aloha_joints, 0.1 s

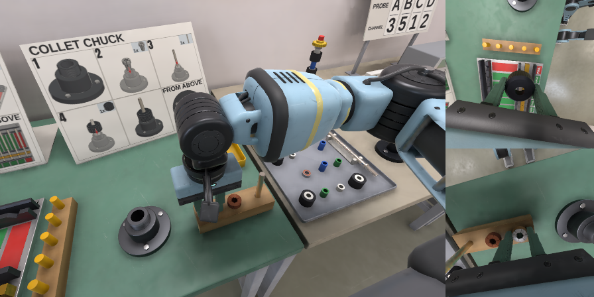R joints 121 28 -90 114 89 -90 86, 435 -79 849, 0 0 -100, 0 100 0, 29. L joints 138 59 -86 116 105 -102 141, 444 281 983, 0 0 -100, -99 14 0, 52. Torso joints 331. Base. Camera 215 -28 1235, 67 -24 -70, -34 -94 0
[2.416, 1.030, -1.508, 2.027, 1.841, -1.777, 2.458, 0.48, 2.111, 0.491, -1.567, 1.991, 1.555, -1.576, 1.501, 0.27, 0.331, 0.000, 0.000, 0.000]

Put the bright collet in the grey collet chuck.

[2.417, 1.030, -1.507, 2.027, 1.843, -1.779, 2.459, 0.39, 2.120, 0.491, -1.558, 1.992, 1.567, -1.585, 1.502, 0.00, 0.331, 0.000, 0.000, 0.000]
